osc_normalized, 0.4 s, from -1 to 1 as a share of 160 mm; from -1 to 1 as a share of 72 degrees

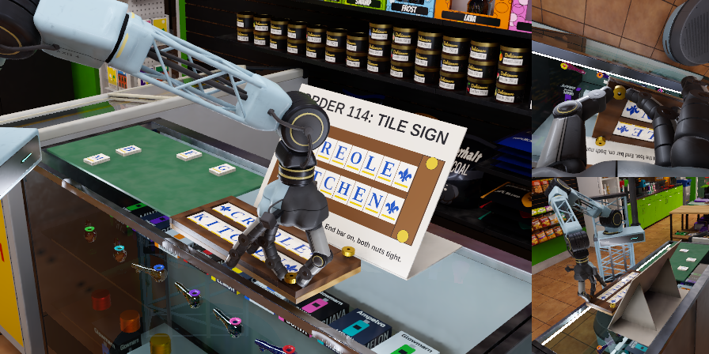R 778 -177 52, -2 1 -100, -88 47 3, 18, tips 0 -24 175, 30 106 171, 0 18 178, -30 106 172. Camera 817 -1238 678, -7 92 -39, 100 8 1

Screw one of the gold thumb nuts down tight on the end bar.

[0.011, -0.001, -0.002, -0.004, -0.003, -0.495, 0.95, 0.000, 0.000, 0.000, 0.000, -0.039, 0.018, 0.000, 0.000, 0.000, 0.000, -0.007, 0.004]
